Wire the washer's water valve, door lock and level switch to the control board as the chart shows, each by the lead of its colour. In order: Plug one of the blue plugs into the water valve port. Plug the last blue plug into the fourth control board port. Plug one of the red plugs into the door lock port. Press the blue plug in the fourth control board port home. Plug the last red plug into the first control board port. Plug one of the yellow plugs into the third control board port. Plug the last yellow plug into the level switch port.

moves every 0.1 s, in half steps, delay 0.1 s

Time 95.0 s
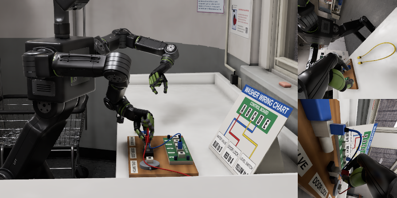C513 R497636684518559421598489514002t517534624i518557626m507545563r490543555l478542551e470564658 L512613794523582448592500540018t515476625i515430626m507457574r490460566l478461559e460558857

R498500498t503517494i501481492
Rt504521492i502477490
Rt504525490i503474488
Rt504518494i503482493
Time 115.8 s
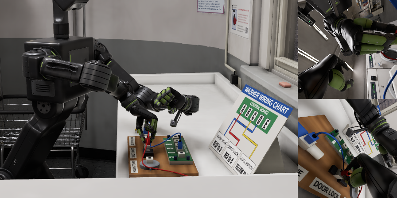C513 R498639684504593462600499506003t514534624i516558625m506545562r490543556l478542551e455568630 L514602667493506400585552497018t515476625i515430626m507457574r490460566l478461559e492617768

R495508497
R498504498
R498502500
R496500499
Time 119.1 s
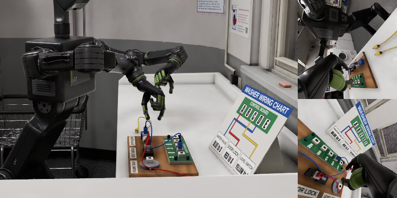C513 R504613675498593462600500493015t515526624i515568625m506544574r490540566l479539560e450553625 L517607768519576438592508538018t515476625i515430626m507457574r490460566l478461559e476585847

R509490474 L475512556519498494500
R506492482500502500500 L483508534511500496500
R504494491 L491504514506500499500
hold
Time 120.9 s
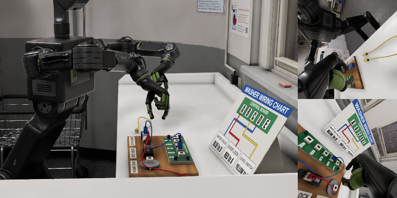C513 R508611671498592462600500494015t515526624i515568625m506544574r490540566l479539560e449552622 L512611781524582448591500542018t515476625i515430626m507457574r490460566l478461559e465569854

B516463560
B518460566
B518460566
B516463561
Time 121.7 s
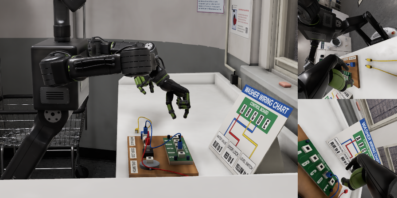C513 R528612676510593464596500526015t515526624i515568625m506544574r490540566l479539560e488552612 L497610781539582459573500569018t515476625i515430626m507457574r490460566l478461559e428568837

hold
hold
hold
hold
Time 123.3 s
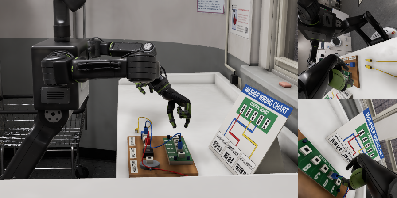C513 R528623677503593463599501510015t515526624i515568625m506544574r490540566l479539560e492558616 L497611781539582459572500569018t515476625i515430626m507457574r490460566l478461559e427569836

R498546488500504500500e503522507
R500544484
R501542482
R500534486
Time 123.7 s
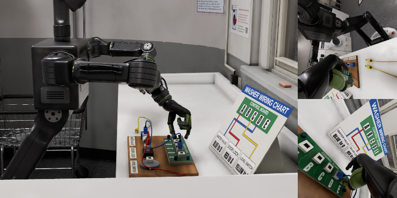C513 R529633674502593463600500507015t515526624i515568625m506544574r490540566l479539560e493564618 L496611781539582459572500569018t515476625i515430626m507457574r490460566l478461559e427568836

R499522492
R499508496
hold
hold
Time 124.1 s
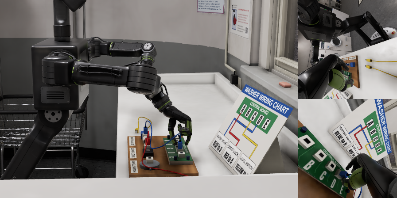C513 R529637673502593463600500507015t515526624i515568625m506544574r490540566l479539560e492567617 L496611781539582459572500569018t515476625i515430626m507457574r490460566l478461559e427568836

R496500497t500505500i500495500
R494502497
Rt500505500i501494500
Rt500504500i501494500
Rt500504500i501495500
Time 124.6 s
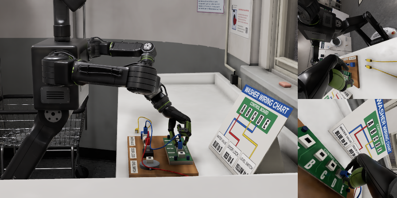C513 R528638673502593463600500507007t515531625i516562626m506544574r490540566l479539560e492567616 L496611781539582459572500569018t515476625i515430626m507457574r490460566l478461559e427568836

R498498498t500499500i500494500
Rt500507498i500493498r500500499
Rt501522493i503479492m500500497r500500497l500500498
R496502497t503534486i506469484l501500497
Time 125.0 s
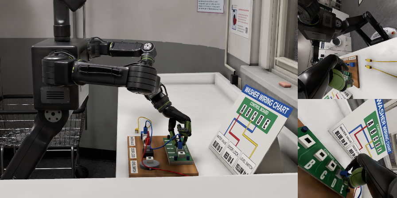C513 R529638673502593463600500507004t515531625i516558626m506544574r490540566l479539560e492567616 L496611782539582459572500569018t515476625i515430626m507457574r490460566l478461559e427568836

R496502497t504536483i507467481m500500497r500500497
R496504497i507466481m500500497r500500497l501501497
R496508497m500500497r500500497
R497510495t505535483m500500497r500500497l500500498
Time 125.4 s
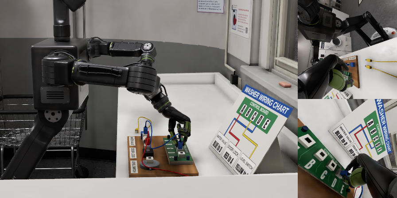C513 R528638673503593463600500507002t515534624i516558626m506544570r490540562l479540556e492567616 L496611781539582459572500569018t515476625i515430626m507457574r490460566l478461559e427568836

R495512495m500500497r500500497l500500498
R495512495
R495514495m500500497r500501498l500501498
R495516495
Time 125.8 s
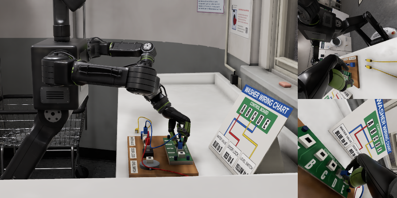C513 R528638673503593463600499507002t514534624i516558626m506544567r490540559l479540553e492568616 L496611782539582459572500569018t515476625i515430626m507457574r490460566l478461559e427569836

R495518493m500500497r500501498l500501498
hold
R495520493
Rm500501499r499502499l500501499
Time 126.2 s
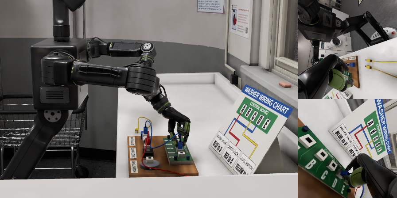C513 R528638673503593463600499507002t514534624i516558626m506545564r490541557l479541551e492568616 L496611782539582459572500569018t515476625i515430626m507457574r490460566l478461559e427569836

hold
R495520491
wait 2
R497516493
R497510493
R497506493
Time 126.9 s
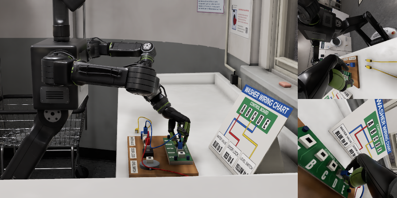C513 R528638673503593463600499507002t514534624i516558626m506546563r490543556l478542551e492568616 L496611782539582459572500569018t515476625i515430626m507457574r490460566l478461559e427569836

R499500496
R497498495
R497498495
R499496496e502490502
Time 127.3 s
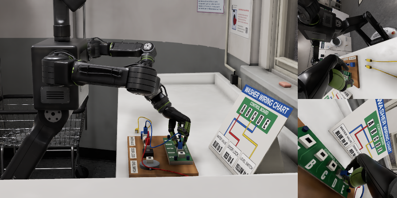C513 R528638673502593463600500507003t515534624i516558626m506546563r490543556l478542551e492568616 L497611781539582459572500569018t515476625i515430626m507457574r490460566l478461559e427569836

R499494496
hold
hold
hold
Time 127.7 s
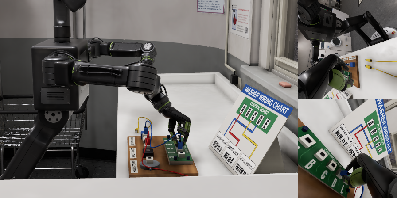C513 R528638673502593463600500507003t515534624i516558626m506546563r490543556l478542551e492567616 L497611782539582459572500569018t515476625i515430626m507457574r490460566l478461559e427569836

R498498498t503528489i505473488
R498500498t500510497i501490497
Rt500499500i500501500
Rt500497500i500503500
Rt500495500i500505500
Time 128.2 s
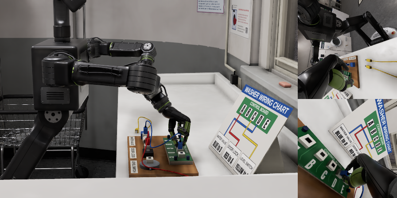C513 R528638673502593463600500507005t515532625i516559626m506546563r490543556l478542551e492567617 L496611782539582459572500569018t515476625i515430626m507457574r490460566l478461559e427569836

R498498498t500492499i499509499m500498504r500500503l500498504
R496488501t500494500m500499504r500499504l500499503
R495474507t500498500i499504500m500500505r500498507l501498506
R495458509m500500503r500499504l500500503
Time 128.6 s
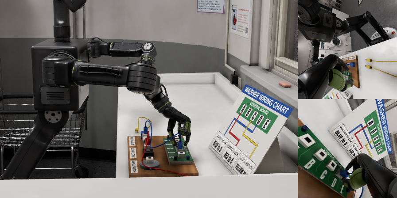C513 R528637673502593463600500507015t515525624i515567625m506544566r490542559l478541553e492567617 L497611781539582459573500569018t515476625i515430626m507457574r490460566l478461559e427569836

R497446510i500499500r500501503l500500503
R497440508m500498504r500500502l500500502
R497438506m500499504r500500502
R498442502e498464502
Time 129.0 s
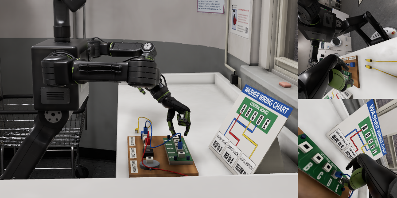C513 R528627675502593463600500507015t515525624i515568625m507543570r490542563l478540558e492562617 L496611782539582459572500569018t515476625i515430626m507457574r490460566l478461559e427569836

R498442498m500500502r500499501l501500501
R499442494m500501502r500499501
R499446492l500499501
R499458492r500500501l500499501
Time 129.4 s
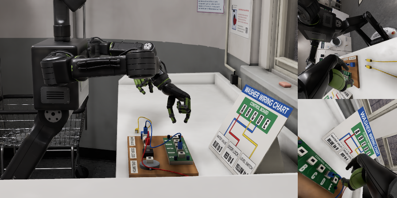C513 R528615675502593463600500507015t515525624i515568625m507543573r490540565l479540559e491554616 L496611781539582459572500569018t515476625i515430626m507457574r490460566l478461559e427568836

R499474494
R499488496
hold
hold
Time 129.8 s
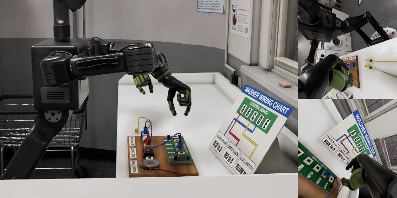C513 R528609674502593463600500507015t515525624i515568625m507543574r490540566l479539560e490552615 L496611781539582459572500569018t515476625i515430626m507457574r490460566l478461559e427568836

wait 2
R497500495498498502500
R497502492493496503500
R499502490489492504500
R500502486487490506500
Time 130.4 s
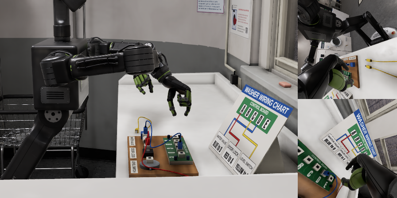C513 R528609674502592461600502508015t515525624i515568625m507543574r490540566l479539560e490552615 L496611781539582459572500569018t515476625i515430626m507457574r490460566l478461559e427568836

R498502484485488508500
R499504480480484511500
R500506476478480513500
R498506473476478515500e500504500
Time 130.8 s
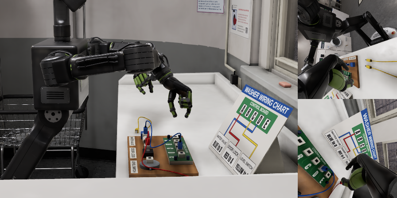C513 R528610670500587450598509517015t515525624i515568625m507543574r490540566l479539560e490551615 L496611781539582459572500569018t515476625i515430626m507457574r490460566l478461559e427568836

R498506471473478516500
R501504468471476520500
R501502466469472522500e500500500
R501504466466470523500
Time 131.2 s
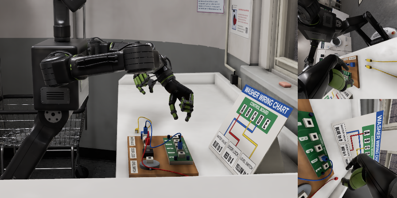C513 R529611664500575434592526529015t515525624i515568625m507543574r490540566l479539560e490550615 L496611781539582459572500569018t515476625i515430626m507457574r490460566l478461559e427569836

R502504462466468527500
R504502460465466529500e500502500
R504500458463466531500
R504500458463464535500
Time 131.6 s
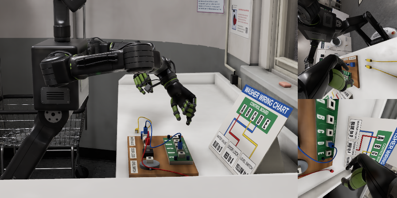C513 R530611655505556417576552540015t515525624i515568625m507543574r490540566l479539560e490550615 L496611781539582459572500569018t515476625i515430626m507457574r490460566l478461559e427569836

R506498460464462537500e502502500
R508498461464460539500
R510498459464460541500
R510498459465460543500e500502500
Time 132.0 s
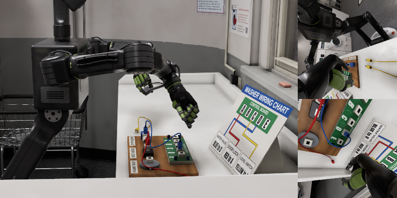C513 R532610647518534408546580538015t515525624i515568625m507543574r490540566l479539560e490550615 L496610781539582459572500569018t515476625i515430626m507457574r490460566l478461559e427568836

R512496461467460546500
R512498461467458548500
R511498463469458548500
R513498466471460548500e500502500
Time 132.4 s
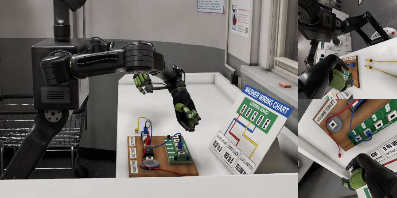C513 R536610638537519409506597523015t515525624i515568625m507543574r490540566l479539560e490550615 L496611781539582459572500569018t515476625i515430626m507457574r490460566l478461559e427568836

R513500466472460551500
R513504468474462553500
R513502470476462553500
R510504471478462551500
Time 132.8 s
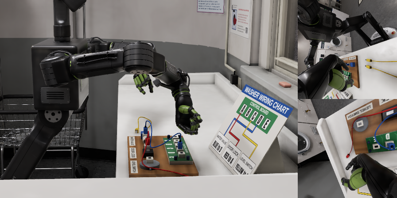C513 R540610632556519419466594499015t515525624i515568625m507543574r490540566l479539560e490550615 L496611781539582459572500569018t515476625i515430626m507457574r490460566l478461559e427568836

R508504471480464552500
R508506473482466552500
R508508475485468550500
R505508477487470549500
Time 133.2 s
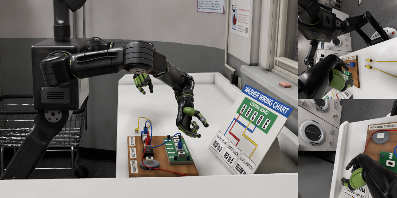C513 R543612627566531432437573472015t515525624i515568625m507543574r490540566l479539560e490549614 L496611781539582459572500569018t515476625i515430626m507457574r490460566l478461559e427568836

R503508476489472547500
R503508478491472545500
R501508478492474541500
R501508480492476539500
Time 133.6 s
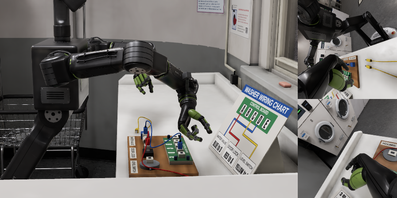C513 R544615622566549443425545452015t515525624i515568625m507543574r490540566l479539560e489549614 L496611781539582459572500569018t515476625i515430626m507457574r490460566l478461559e427568836

R499508482492480537500
R498506484495482536500
R496506485497482532500
R496504485498484528500
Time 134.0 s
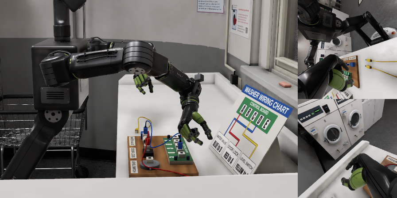C513 R544618619558564450424520438015t515525624i515568625m507543574r490540566l479539560e489550614 L496611781539582459572500569018t515476625i515430626m507457574r490460566l478461559e427568836

R496504487497488524500
R498504490497490520500
R497504492500492516500
R497502493500494512500
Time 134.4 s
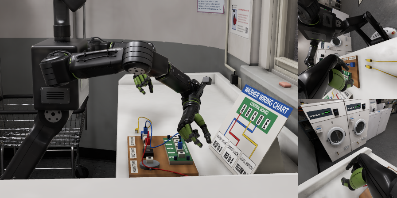C513 R544619617550573454429505430015t515525624i515568625m507543574r490540566l479539560e489550614 L496611781539582459572500569018t515476625i515430626m507457574r490460566l478461559e427568836

R497500493499496508500
R497498495499496504500
hold
R498498498500500500500
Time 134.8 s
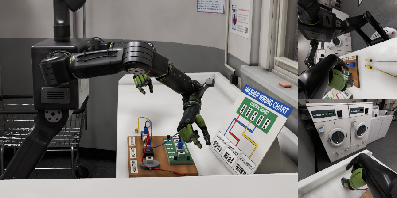C513 R543620616547576456431500427015t515525624i515568625m507543574r490540566l479539560e489550614 L496611781539582459572500569018t515476625i515430626m507457574r490460566l478461559e427568836

hold
hold
R496512499
R494528499
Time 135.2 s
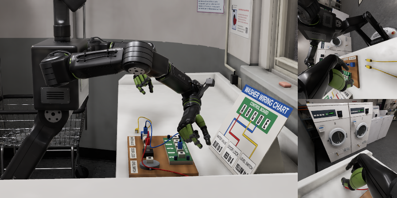C513 R543620616547576456431500427015t515525624i515568625m507543574r490540566l479539560e489550614 L496611781539582459572500569018t515476625i515430626m507457574r490460566l478461559e427568836

R494548499
R496562497
R496568497
R498566498
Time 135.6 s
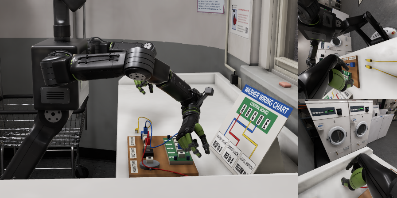C513 R543631616546577455431499427015t515525624i515568625m507543574r490540566l479539560e492558615 L496611781539582459572500569018t515476625i515430626m507457574r490460566l478461559e427568836

R496566497
R496566499e509540520
R496552499
R498534498
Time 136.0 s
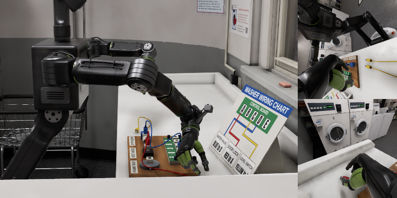C513 R543644616547576455431500427015t515525624i515568625m507543574r490540566l479539560e493565618 L497611781539582459572500569018t515476625i515430626m507457574r490460566l478461559e427569836

R498514498
hold
hold
R498498498
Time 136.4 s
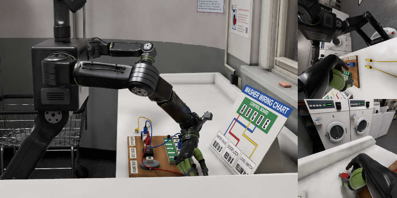C513 R543649616547576456431500427015t515525624i515568625m507543574r490540566l479539560e493568619 L496611781539582459572500569018t515476625i515430626m507457574r490460566l478461559e427569836

hold
hold
R500498500
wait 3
R498508500502496500500
R498518500502492500500
